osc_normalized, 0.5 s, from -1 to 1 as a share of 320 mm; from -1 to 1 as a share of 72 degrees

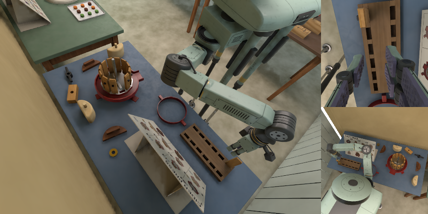R 369 477 204, 0 -1 -100, 100 6 0, 30. Base. Camera 804 453 840, -33 -39 -86, -87 47 12

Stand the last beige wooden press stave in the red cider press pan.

[-0.071, 0.155, -0.081, 0.001, -0.005, 0.075, 0.50, 0.000, 0.000, 0.000]
